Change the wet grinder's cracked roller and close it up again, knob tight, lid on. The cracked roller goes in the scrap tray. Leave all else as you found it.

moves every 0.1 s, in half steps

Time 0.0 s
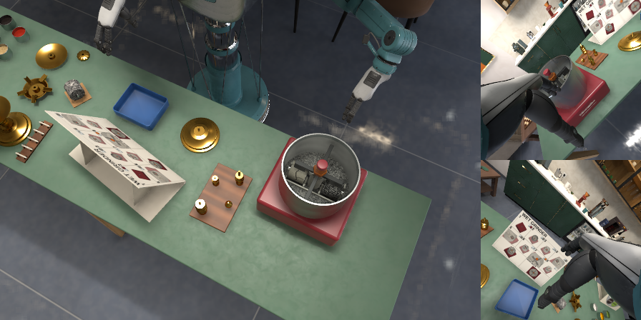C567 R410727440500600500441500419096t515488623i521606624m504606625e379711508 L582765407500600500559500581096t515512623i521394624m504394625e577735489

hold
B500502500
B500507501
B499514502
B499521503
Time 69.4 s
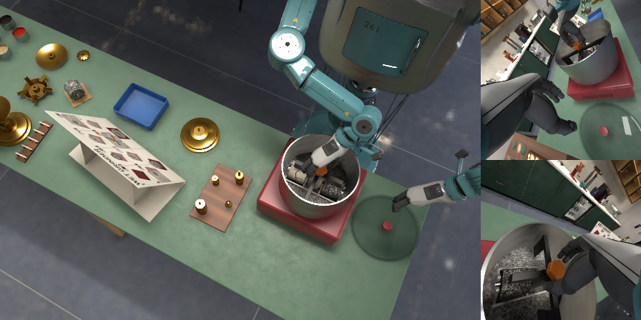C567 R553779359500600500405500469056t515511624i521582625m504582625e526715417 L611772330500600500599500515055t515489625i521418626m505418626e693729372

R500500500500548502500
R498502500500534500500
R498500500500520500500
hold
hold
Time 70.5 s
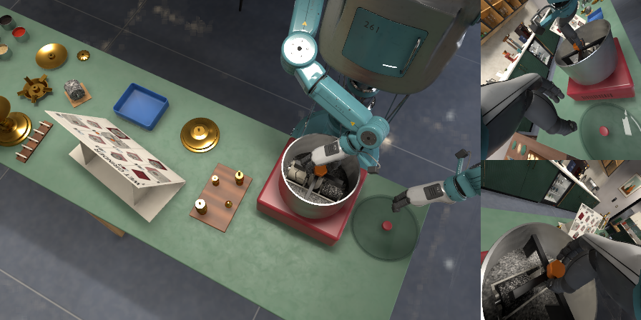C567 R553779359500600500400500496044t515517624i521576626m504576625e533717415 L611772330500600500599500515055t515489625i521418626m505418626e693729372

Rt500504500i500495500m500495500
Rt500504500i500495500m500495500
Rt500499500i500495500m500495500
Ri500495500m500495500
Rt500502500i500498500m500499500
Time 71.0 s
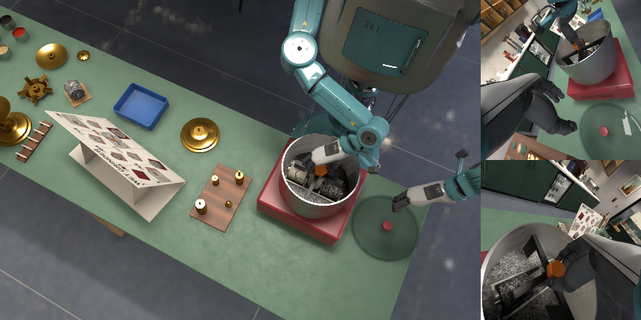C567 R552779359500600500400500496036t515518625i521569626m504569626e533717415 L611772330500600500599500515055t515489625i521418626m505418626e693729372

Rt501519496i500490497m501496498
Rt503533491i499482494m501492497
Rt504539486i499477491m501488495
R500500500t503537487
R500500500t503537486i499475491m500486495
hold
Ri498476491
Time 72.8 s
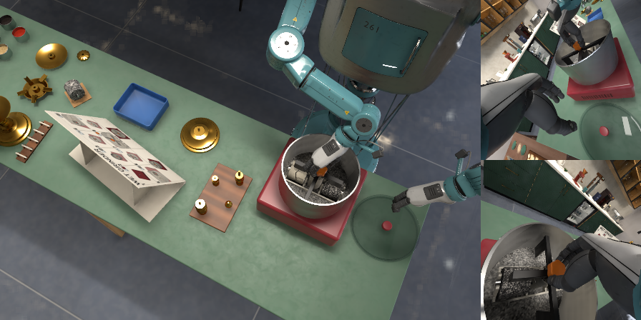C567 R553779359500600500410499455031t516522624i520568625m503568625e523714418 L611772330500600500599500515055t515489625i521418626m505418626e693729372

R502498500500462500500
R502500500502462498500
R502500500500462500500
R502498502500460500500e469484512
R502498502500460500500
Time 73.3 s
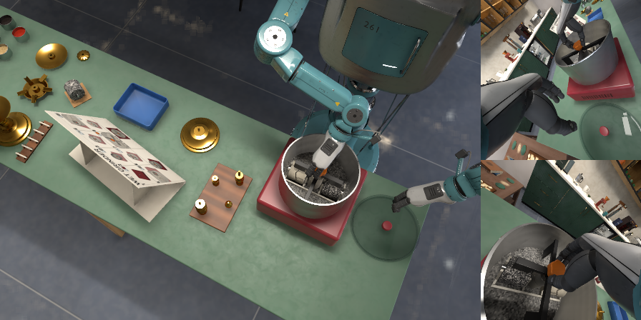C567 R553779359499600500431500427031t516523624i520569625m503568625e516712421 L611772329500600500599500515055t515489625i521418626m505418626e693729372

R502500500500462500500t501536486i500475491
R502500500500462498500
R502500502500462498500
R500500502500460500500e473484513
R500500502500460500500
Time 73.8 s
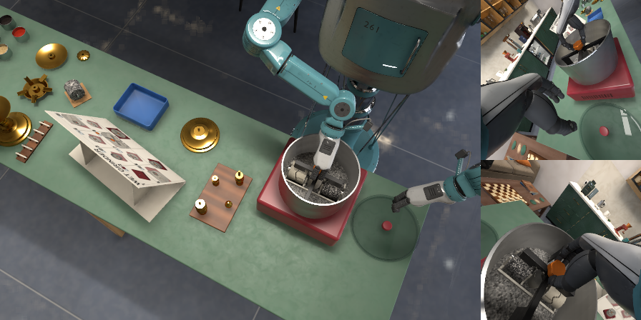C567 R553779359499600500460500408031t515523624i522568625m503569625e508709425 L611772330500600500599500515055t515489625i521418626m505418626e693729372

R500500502500462500500
R500500502500462500500
R500500502500462500500
R500500502500462498500
R500498502500462498500
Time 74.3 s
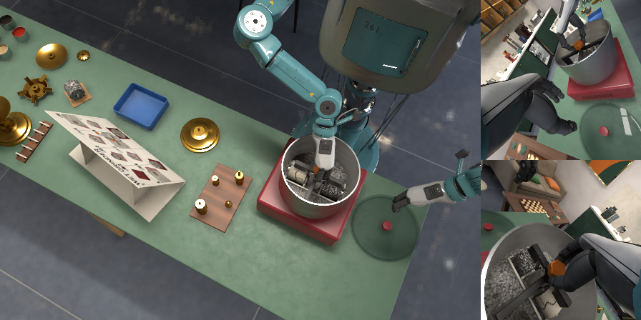C567 R553779359500600499494499400031t514523624i522568625m504569625e502706428 L611772330500600500599500515055t515489625i521418626m505418626e693729372

R500498502500462500500e486478507
R500498502502462500500
R500500502502460500500
R500500502500460500500
R500498502500462500500
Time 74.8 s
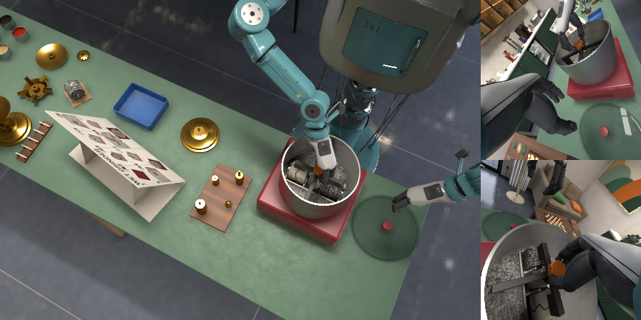C567 R554779360500600499529500404031t514523624i522568625m503569625e500701430 L611772330500600500599500515055t515489625i521418626m505418626e693729372

R500500502502462500500
R500498502502462500500t504536487
R499498504500462500500
R498498502500462500500
R498498502502462500500e502504498
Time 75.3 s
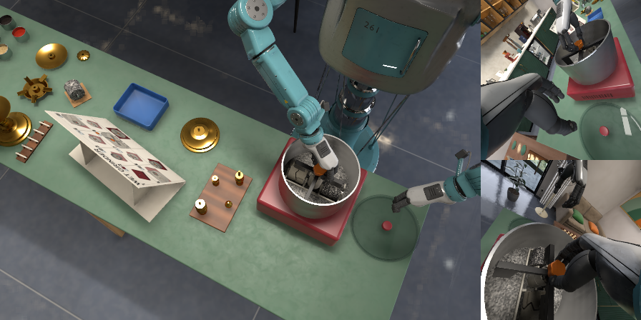C567 R553779360500600500559500419031t514523624i522568625m504569625e501694428 L611772329500600500599500515055t515489625i521418626m505418626e693729372

R500498502502462500500
R500498502500462500500
R500498502500460500500
R498498502500460500500
R500498502500460500500
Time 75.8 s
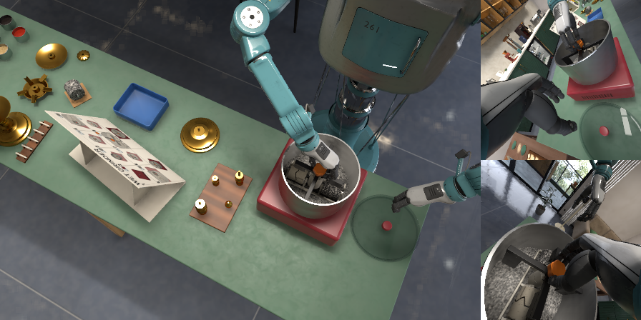C567 R553779360500600500583500444031t514523624i522568625m504569625e500704430 L611772330500600500599500515055t515489625i521418626m505418626e693729372

R500498502500460500500t505536486m501485494
R500498502500460500500
R500498502500460500500
R500498502500462502500
R500498502500462502500e529502477
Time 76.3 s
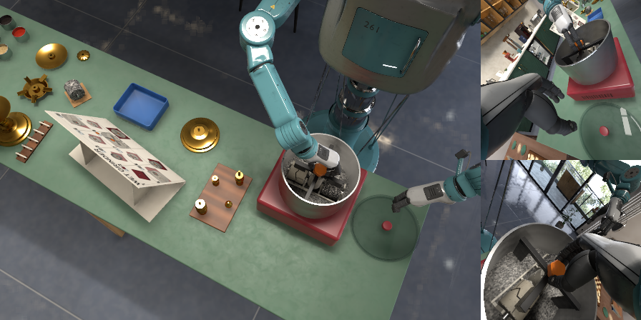C567 R553779360500600500597500476031t515523624i522568625m504569625e505710427 L611772330500600500599500515055t515489625i521418626m505418626e693729372

R498498502500462500500
R498496502500462500500
R498498502500468502500
R500498502500476502500
hold
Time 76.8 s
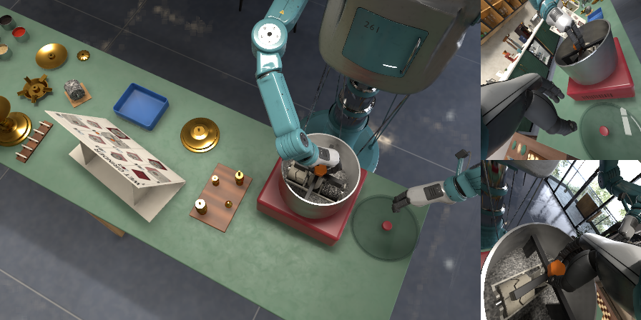C567 R553779360500600499600500504031t515523624i522568625m504569625e513712422 L611772330500600500599500515055t515489625i521418626m505418626e693729372

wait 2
Rt502519495i499487496m501492497
Rt501500500i500499500m500499500
Rt500499500i500501500m500501500
Rt500499500i500502500m500502500
Rt500499500i500502500m500502500
R498500500500500500500t500498500i500502500m500503500
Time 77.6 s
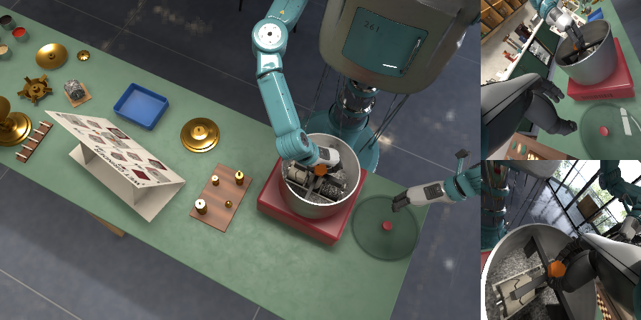C567 R553779360500600500600500504037t515519624i522571626m504572626e514711422 L611772330500600500599500515055t515489625i521418626m505418626e693729372

Rt500493500i500508500m500508500
Rt500491500i500511500m500511500
hold
Rt500497500m500504500
hold
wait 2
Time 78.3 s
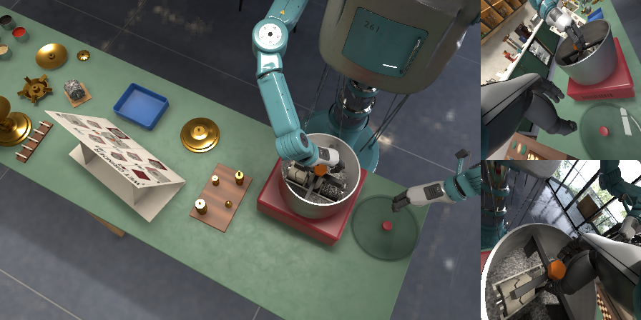C567 R553779360500600500600500504057t515511624i522582626m504582626e514712422 L611772330500600500599500515055t515489625i521418626m505418626e693729372

hold
R500498500500510500500
R500500498500522500500
R500500500500536500500
R500500500500548500500e456486526
